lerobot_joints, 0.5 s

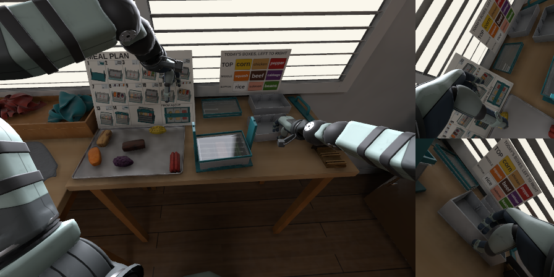R joints 119 12 33 78 5 3 -39, 682 -54 40, 26 14 -96, 84 45 29, 21, tips 12 22 104, 20 56 105, 5 56 105, -8 34 55. L joints 156 38 41 93 62 -19 -37, 541 298 231, -1 0 -100, -100 -10 1, 56, tips 12 8 104, 12 -86 105, 5 -37 62, -8 -34 55. Torso joints 640. Base. Head 21 46. Camera 130 30 514, 65 25 -72, 35 -94 0
{"right_j1.pos": 119.1, "right_j2.pos": 12.1, "right_j3.pos": 33.2, "right_j4.pos": 77.9, "right_j5.pos": 5.5, "right_j6.pos": 2.6, "right_j7.pos": -38.9, "right_grip.pos": 26, "right_thumb_x.pos": 12.1, "right_thumb_y.pos": 22.5, "right_thumb_z.pos": 104.1, "right_index_x.pos": 19.7, "right_index_y.pos": 55.7, "right_index_z.pos": 105.0, "right_middle_x.pos": 5.3, "right_middle_y.pos": 56.1, "right_middle_z.pos": 105.2, "right_ring_x.pos": -8.4, "right_ring_y.pos": 33.8, "right_ring_z.pos": 55.4, "left_j1.pos": 156.2, "left_j2.pos": 38.4, "left_j3.pos": 40.5, "left_j4.pos": 92.7, "left_j5.pos": 61.9, "left_j6.pos": -19.0, "left_j7.pos": -36.6, "left_grip.pos": 70, "left_thumb_x.pos": 12.3, "left_thumb_y.pos": 7.5, "left_thumb_z.pos": 104.1, "left_index_x.pos": 12.4, "left_index_y.pos": -85.8, "left_index_z.pos": 104.9, "left_middle_x.pos": 5.3, "left_middle_y.pos": -36.6, "left_middle_z.pos": 61.9, "left_ring_x.pos": -8.2, "left_ring_y.pos": -33.7, "left_ring_z.pos": 55.1, "t1.pos": 640.0, "forward.pos": 0.0, "left.pos": 0.0, "turn_left.pos": 0.0, "pan.pos": 20.7, "tilt.pos": 45.8}

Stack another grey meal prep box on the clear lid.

{"right_j1.pos": 118.1, "right_j2.pos": 11.9, "right_j3.pos": 33.0, "right_j4.pos": 77.6, "right_j5.pos": 5.0, "right_j6.pos": 3.2, "right_j7.pos": -39.1, "right_grip.pos": 9, "right_thumb_x.pos": 12.7, "right_thumb_y.pos": 27.8, "right_thumb_z.pos": 104.1, "right_index_x.pos": 19.7, "right_index_y.pos": 48.4, "right_index_z.pos": 105.1, "right_middle_x.pos": 5.3, "right_middle_y.pos": 46.8, "right_middle_z.pos": 105.3, "right_ring_x.pos": -8.3, "right_ring_y.pos": 34.0, "right_ring_z.pos": 54.8, "left_j1.pos": 156.2, "left_j2.pos": 38.5, "left_j3.pos": 40.5, "left_j4.pos": 92.7, "left_j5.pos": 62.0, "left_j6.pos": -19.0, "left_j7.pos": -36.6, "left_grip.pos": 70, "left_thumb_x.pos": 12.4, "left_thumb_y.pos": 7.4, "left_thumb_z.pos": 104.1, "left_index_x.pos": 12.3, "left_index_y.pos": -85.7, "left_index_z.pos": 104.5, "left_middle_x.pos": 5.3, "left_middle_y.pos": -36.6, "left_middle_z.pos": 62.0, "left_ring_x.pos": -8.3, "left_ring_y.pos": -33.9, "left_ring_z.pos": 54.8, "t1.pos": 640.0, "forward.pos": 0.2, "left.pos": -0.1, "turn_left.pos": 0.0, "pan.pos": 20.7, "tilt.pos": 45.8}
